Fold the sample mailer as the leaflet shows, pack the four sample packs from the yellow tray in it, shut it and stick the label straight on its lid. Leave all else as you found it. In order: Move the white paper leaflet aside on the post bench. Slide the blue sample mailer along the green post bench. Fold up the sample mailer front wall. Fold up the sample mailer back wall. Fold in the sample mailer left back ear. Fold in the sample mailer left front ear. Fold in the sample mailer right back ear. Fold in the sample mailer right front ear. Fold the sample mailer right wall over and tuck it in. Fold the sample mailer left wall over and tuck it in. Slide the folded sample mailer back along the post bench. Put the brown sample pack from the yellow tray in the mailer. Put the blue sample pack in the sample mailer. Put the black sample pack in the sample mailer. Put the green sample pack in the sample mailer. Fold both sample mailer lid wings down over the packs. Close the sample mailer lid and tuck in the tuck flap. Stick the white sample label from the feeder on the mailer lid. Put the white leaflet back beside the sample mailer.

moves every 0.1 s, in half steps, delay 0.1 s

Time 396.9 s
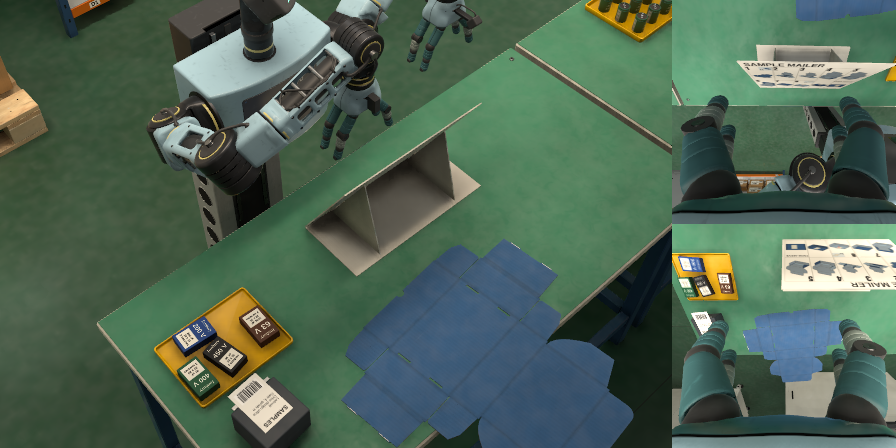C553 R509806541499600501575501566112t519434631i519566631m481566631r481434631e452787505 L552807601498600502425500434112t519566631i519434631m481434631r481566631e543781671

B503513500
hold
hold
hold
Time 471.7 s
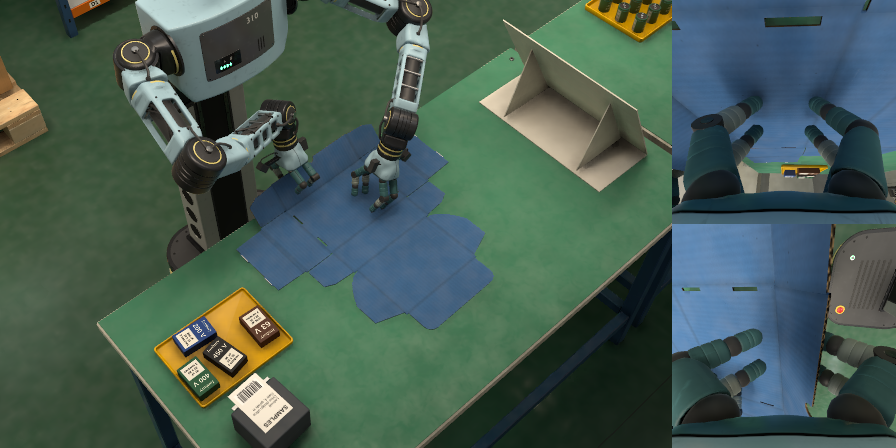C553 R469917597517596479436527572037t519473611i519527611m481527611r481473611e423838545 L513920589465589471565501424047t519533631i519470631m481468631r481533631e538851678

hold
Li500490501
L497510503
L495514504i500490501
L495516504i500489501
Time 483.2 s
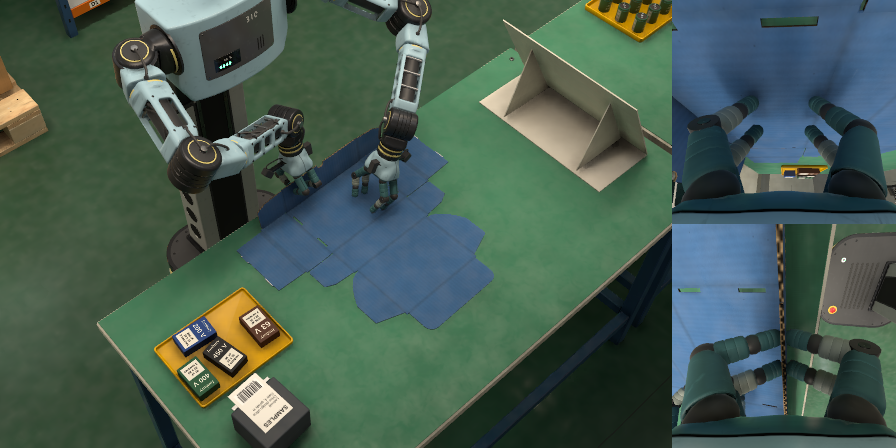C553 R470917594512598485434519573000t519493609i519508609m481509609r481493609e421837544 L513921589466589471565500424051t519533631i519466631m481468631r481533631e537851678

Rt500508494m500488490 L518460511501490504500t500498500
Ri500489492 L526448512499476508500i500499500
Rm500489492r500509493 L533454511502466512500t499501500i500504499
L538466510502462514500i500505499
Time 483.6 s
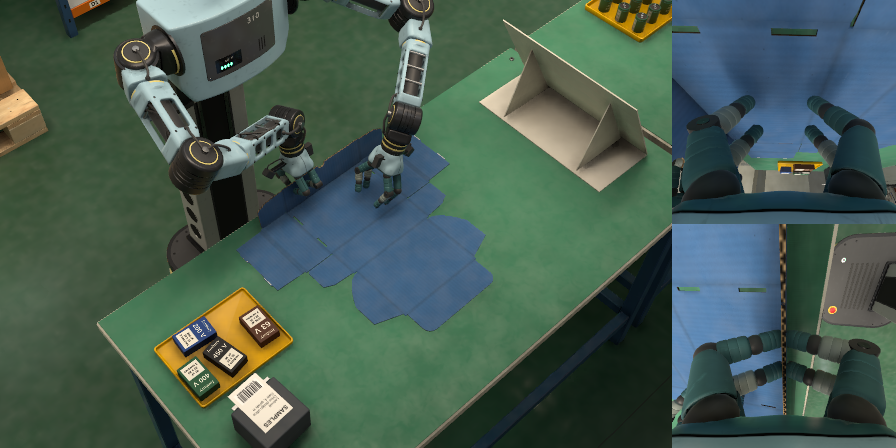C553 R471917594511598485434519572000t519494608i519507608m481507608r481494608e422837544 L517915591466588468571502430053t519532631i519462632m481468631r481533631e539847683

L541476507502460514500
L542482506503460513500
L543484508503460513500
L543484508503460513500
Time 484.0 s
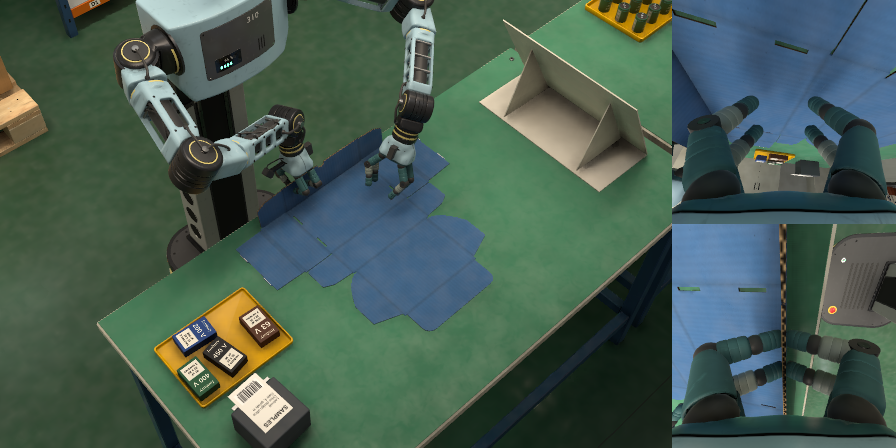C553 R471917594511598485434519572000t519494608i519507608m481507608r481494608e421837544 L524911592467586462585510448050t518533631i519466631m481468631r481533631e539845687

L542484509502460514500
L541484507502460514500
L540484510503460513500
L540484510503460513500
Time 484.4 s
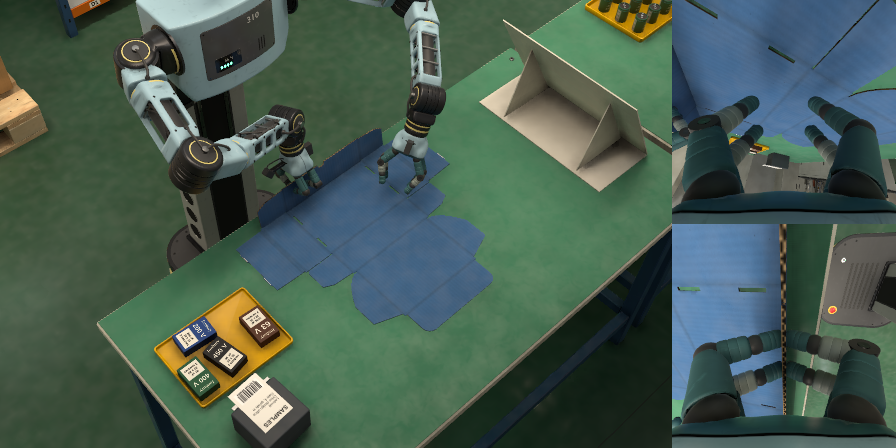C553 R471917594511598485434519572000t519494608i519507608m481507608r481494608e421837544 L532908593469584455594518470050t518533631i519466631m481468631r481533631e539844691

L542482509503460513500
L541480507502460514500
L541480507503460513500
L539482506503460513500
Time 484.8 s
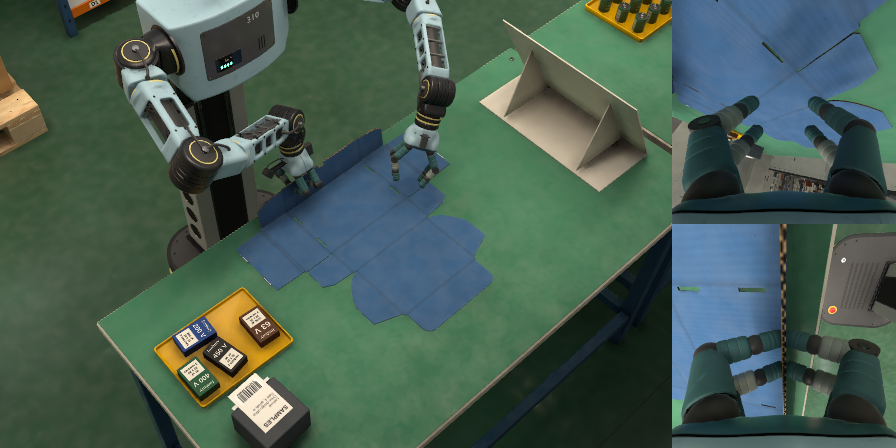C553 R471917594511598485434519572000t519494608i519507608m481507608r481494608e422837544 L540905594474583450596526493050t518533631i519466631m481468631r481533631e539842695

L539484503503460516500
L537488503500462518500
L533492501495466522500
L530496501492468525500
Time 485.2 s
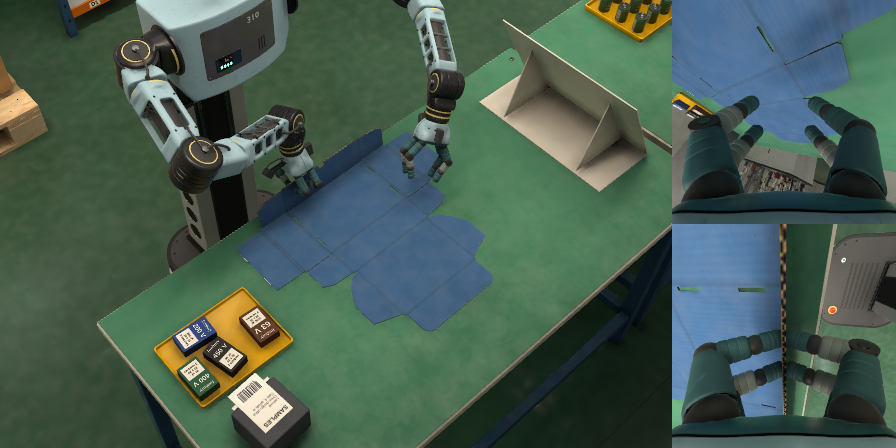C553 R471917594511598485434519572000t519494608i519507608m481507608r481494608e421837544 L547903595478581446592536515050t518533631i519466631m481468631r481533631e539841696

L528498499491470529500
L528502499491470529500
L529502497491470529500
L527504498491472529500
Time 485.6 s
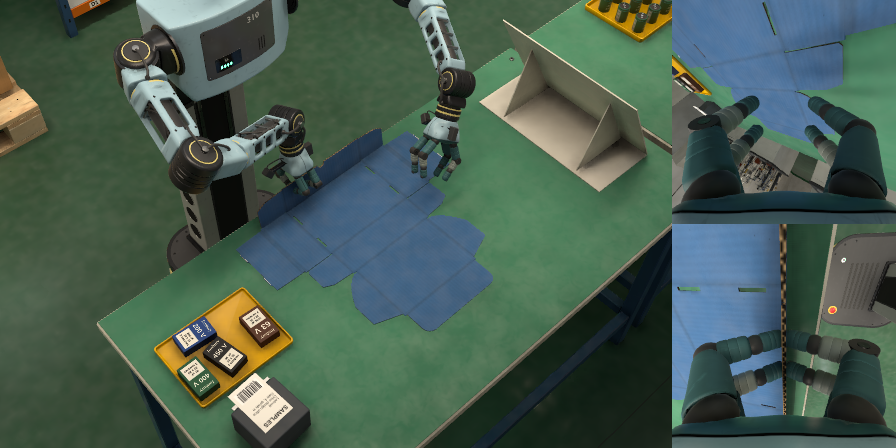C553 R471917594511598485434519572000t519494608i519507608m481507608r481494608e421837544 L552903595475574437581552529050t518533631i519467631m481468631r481533631e538842697

L527504498491472529500
L527504498491470529500
L526504496491470529500
L524504498489470528500
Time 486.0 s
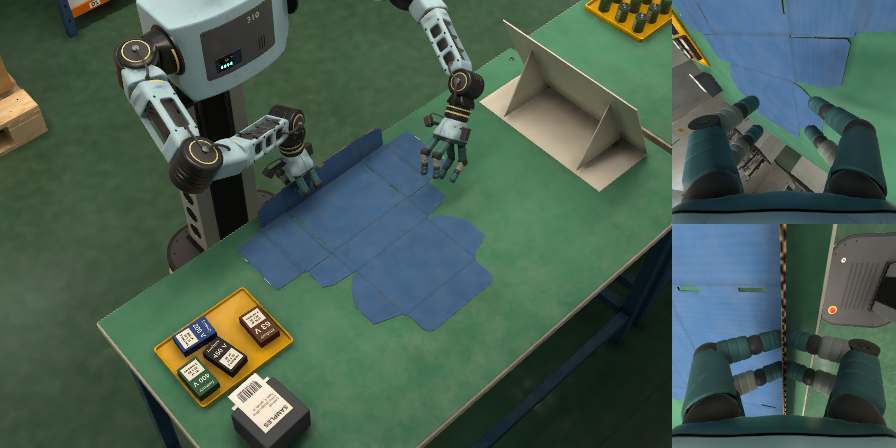C553 R471917594511598485434519572000t519494608i519507608m481507608r481494608e421837544 L557903594474566429564566538050t518533631i519467631m481468631r481533631e537844697

L524504498488470529500
L524504498488470529500
L523508496491470529500
L520514493491472529500
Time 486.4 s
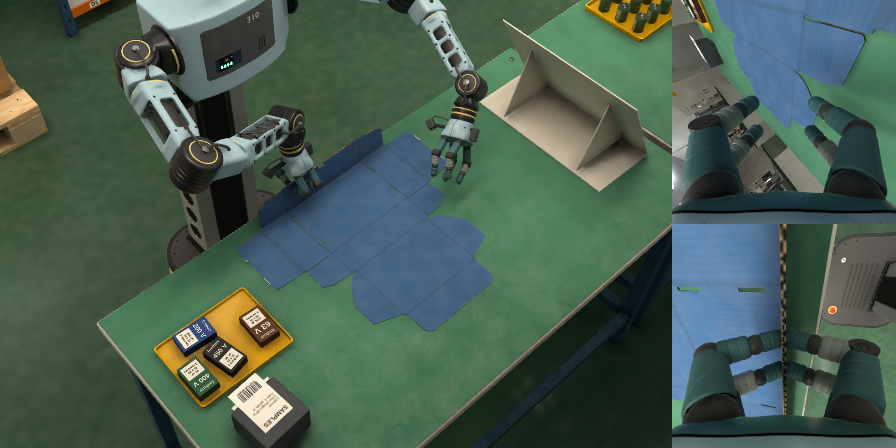C553 R471917594511598485434519572000t519494608i519507608m481507608r481494608e421837544 L562904593477557421545579543050t518533631i519467631m481468631r481533631e536847697

L517524496491472529500
L515532495489472528500
L512540495491472526500
L508548494492474525500
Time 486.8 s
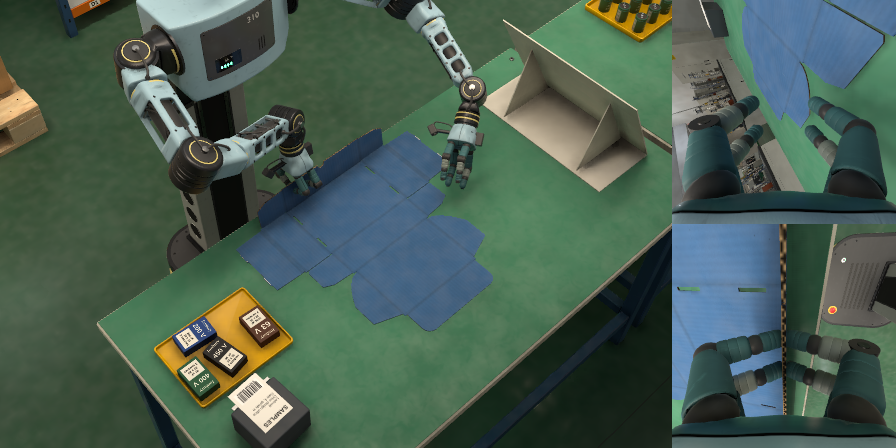C553 R471917594511598485434519572000t519494608i519507608m481507608r481494608e421837544 L565908592481548414523587544050t518533631i519467631m481468631r481533631e534852696

L505542493494478521500
L500526494
hold
L497502500
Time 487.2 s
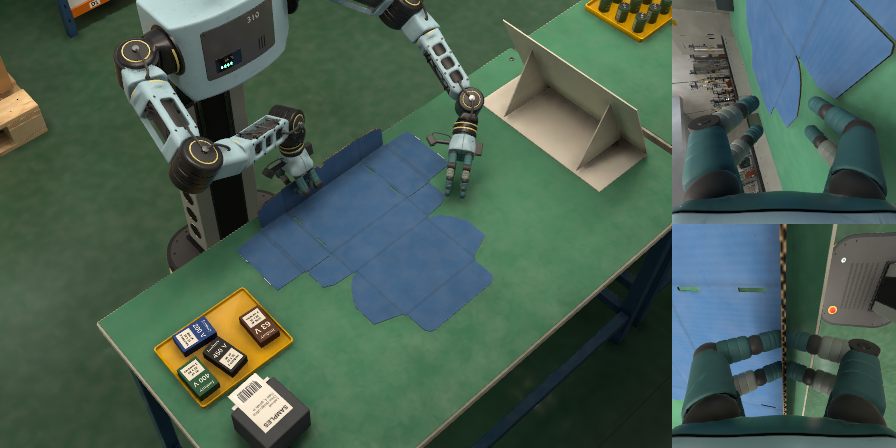C553 R471917594511598485434519572000t519494608i519507608m481507608r481494608e421837544 L567915591486543411508590543050t518533631i519467631m481468631r481533631e532856694

hold
L496498501500500500500
R497498500 L497498500
R497488500500500497500
R497478500500500494500
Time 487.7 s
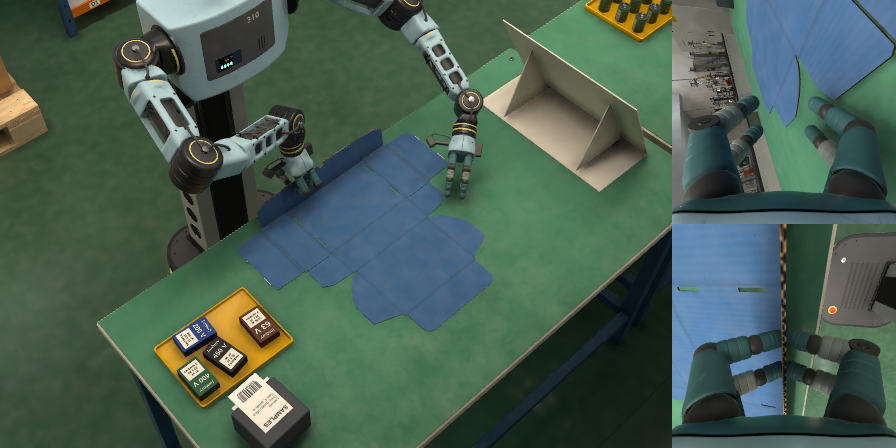C553 R471917594511598485434519572000t519494608i519507608m481507608r481494608e421837544 L567915591486543411508590543050t518533631i519467631m481468631r481533631e532857693

R497472500
R497470500500500494500
R499468498500500494500
R499466498502500493500
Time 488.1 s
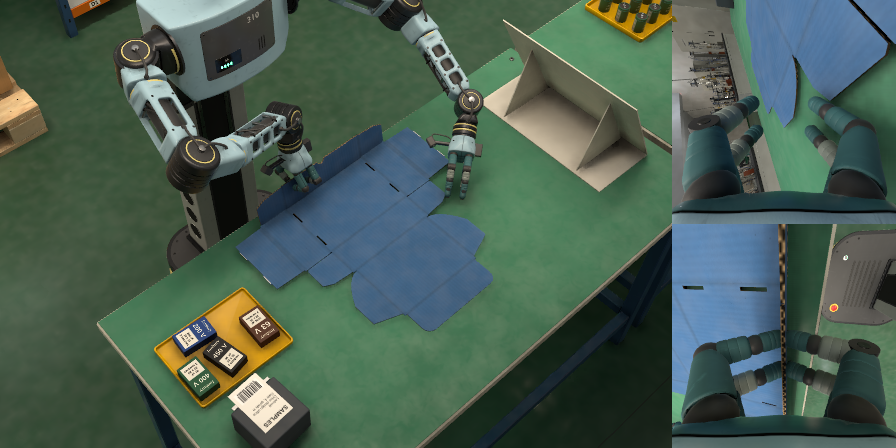C553 R471912594514598485434520572000t519494608i519507608m481507609r481494608e420834542 L567915591486543411508590543050t518533631i519467631m481468631r481533631e532857693

R499466498502502493500
R499468498502502493500
R499468498501500492500m500488490
R500468500
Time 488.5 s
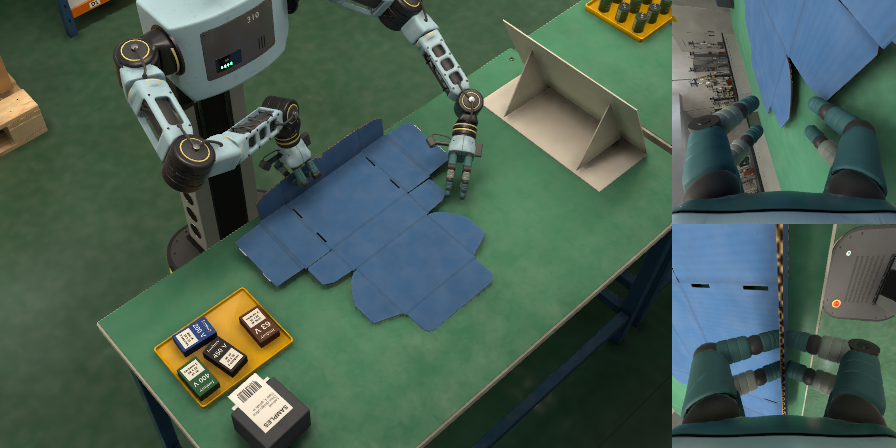C553 R471907594518597486435522573000t519494608i519507608m481507609r481494609e418832541 L567915591486543411508590543050t518533631i519467631m481468631r481533631e532857693

R499468498502500493500
R497468500502500493500
R497470497502500493500
R497470500502500493500
